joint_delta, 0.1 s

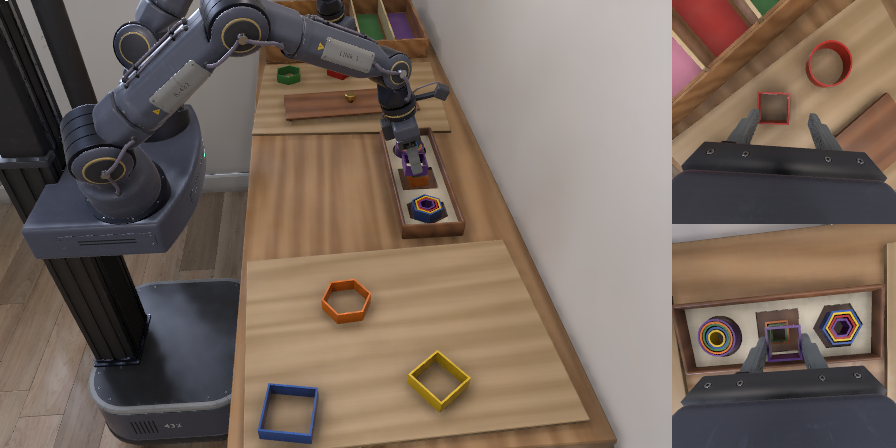R joints -18 55 -6 68 -26 47 28, 650 -84 73, 30 -1 -95, 0 -100 1, 47. L joints -6 36 -36 89 -9 35 30, 534 428 79, 22 23 -95, 72 -69 0, 71. Torso joints 530. Base. Camera 435 -1019 750, 4 74 -67, 100 -6 -1

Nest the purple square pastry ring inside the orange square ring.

R499529503467501504497494 L538511508488514497486500 B500500500
